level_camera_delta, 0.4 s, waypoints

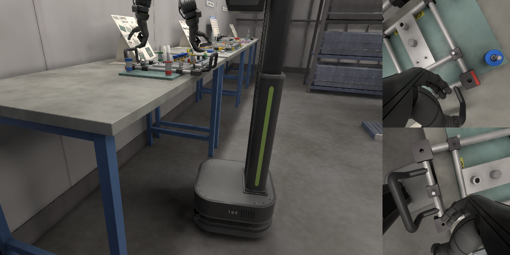R 72 90 1263, 80 55 25, -55 83 -5, 38, tips 12 14 105, 20 64 105, 6 65 105, -8 34 55, -18 33 50. L -282 83 1256, -73 68 10, -69 -73 -6, 37, tips 12 -14 105, 20 -64 106, 5 -64 106, -9 -34 55, -18 -32 50. Base. Camera 1071, 1 39 92, 100 -3 0

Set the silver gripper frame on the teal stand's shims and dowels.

R519521434499547492501t500500500m500500500r500500500l500500499 L482523568501546497501t500500500i500500500m500500500r500500500l500500500 B500500500
